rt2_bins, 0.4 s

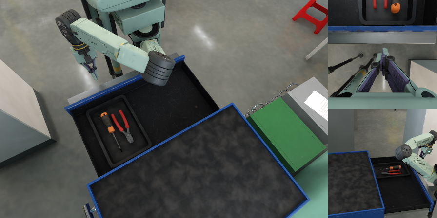R 264 -284 965, 27 0 -96, -1 -100 0, 0. Camera 837 -306 1710, -33 26 -91, 51 86 6

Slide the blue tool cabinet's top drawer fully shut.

0 133 126 98 128 128 128 255
